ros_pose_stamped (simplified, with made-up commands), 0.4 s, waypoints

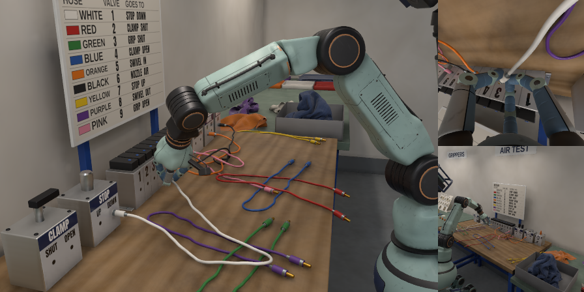R 585 129 70, 40 -38 -84, 68 73 -1, 5, tips 0 -22 145, 1 1 142, -7 2 146. Base. Camera 179 999 461, 28 -91 -30, -96 -29 -1
pose: {position: {x: 0.5853, y: 0.1289, z: 0.0698}, orientation: {x: 0.351, y: 0.892, z: -0.107, w: 0.264}}
gripper: {position: 0.0049}
thumb: {thumb_x: 0.0000, thumb_y: -0.0222, thumb_z: 0.1448}
index: {index_x: 0.0015, index_y: 0.0009, index_z: 0.1425}
middle: {middle_x: -0.0073, middle_y: 0.0015, middle_z: 0.1463}
base: {forward: 0.0000, left: 0.0000, turn_left: 0.000}

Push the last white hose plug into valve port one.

pose: {position: {x: 0.5885, y: 0.1485, z: 0.0623}, orientation: {x: 0.108, y: 0.963, z: -0.026, w: 0.245}}
gripper: {position: 0.0303}
thumb: {thumb_x: 0.0000, thumb_y: 0.0050, thumb_z: 0.1289}
index: {index_x: -0.0273, index_y: -0.0154, index_z: 0.1136}
middle: {middle_x: 0.0292, middle_y: -0.0167, middle_z: 0.1106}
